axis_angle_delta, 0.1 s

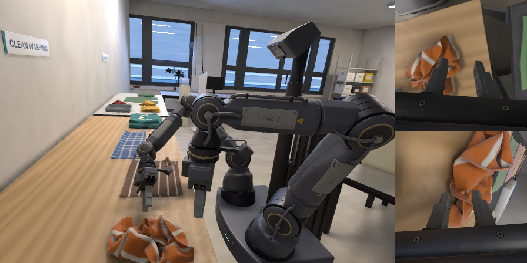R 470 23 853, -2 85 -53, -29 50 81, 30. L 348 268 1013, 0 0 -100, 34 94 0, 36. Base. Camera 461 694 1318, -21 -94 -28, -98 20 7

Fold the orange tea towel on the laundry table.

right position: 0.1 0.6 -0.6; rotation: 0.09 -0.39 0.92 4.4
left position: 0.0 0.0 0.0; rotation: -0.98 0.20 0.00 0.1
base: 0.0 0.0 0.0
